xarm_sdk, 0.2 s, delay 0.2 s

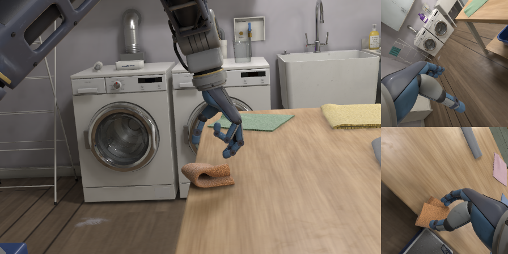R 653 -436 68, -1 44 -90, 1 -90 -44, 50, tips 12 8 105, 20 71 105, 5 71 105, -9 34 55. L 641 -41 215, 0 0 -100, -100 0 0, 81, tips 13 10 103, 18 -89 104, 3 -89 105, -11 -90 102. Camera -290 -481 318, 97 9 -22, 7 -100 -6
right.set_servo_cartesian([652.7, -436.4, 68.5, -154.2, 0.4, 0.6])
right.set_gripper_position(524)
right.move_thumb(12.5, 8.3, 104.5)
right.move_index(19.6, 70.5, 105.4)
right.move_middle(5.3, 70.6, 104.9)
right.move_ring(-8.6, 33.9, 55.4)
left.set_servo_cartesian([640.8, -40.8, 215.4, 179.9, 0.0, -90.0])
left.set_gripper_position(850)
left.move_thumb(12.6, 10.3, 103.3)
left.move_index(17.8, -89.0, 104.3)
left.move_middle(3.4, -89.5, 105.3)
left.move_ring(-10.6, -90.1, 102.1)

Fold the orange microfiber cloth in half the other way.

right.set_servo_cartesian([645.1, -442.5, 79.8, -156.6, 6.0, -14.1])
right.set_gripper_position(348)
right.move_thumb(13.0, 22.1, 103.6)
right.move_index(19.6, 62.1, 104.9)
right.move_middle(5.3, 63.1, 104.5)
right.move_ring(-8.6, 33.9, 54.5)
left.set_servo_cartesian([640.9, -40.9, 215.4, 179.9, 0.0, -90.0])
